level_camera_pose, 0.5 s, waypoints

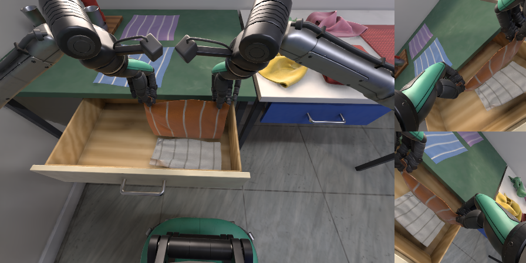R 55 311 278, -1 98 -20, -14 19 97, 0, tips 14 45 124, 22 54 127, 4 52 127, -12 47 122, -27 49 109. L -133 309 285, -1 98 -20, -21 -19 -96, 0, tips 15 -44 123, 21 -57 126, 4 -53 124, -12 -50 122, -28 -52 109. Base. Camera 1152, -1 85 52, 100 1 0
R514578319499598480486519597000t500500500i500500500m500500500r500500500l500500500 L467577321499598480479481404000t500500500i500500500m500500500r500500500l500500500 B500500500

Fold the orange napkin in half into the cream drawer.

R514591308499596472486528595000t504522490i498484494m501491495 L466591310499596472479472406000t501494497i500507497m500501499
